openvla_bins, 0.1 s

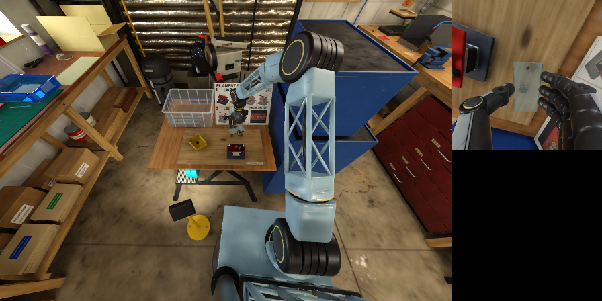R 79 -151 1060, 0 57 82, -29 -78 55, 47, tips 0 -36 176, 30 34 178, 0 34 178, -30 34 178. Camera 871, 0 -57 -82

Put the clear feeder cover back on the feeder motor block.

128 127 120 128 109 101 52 128 128 128 128 128 128 128 128 128 128 128 128
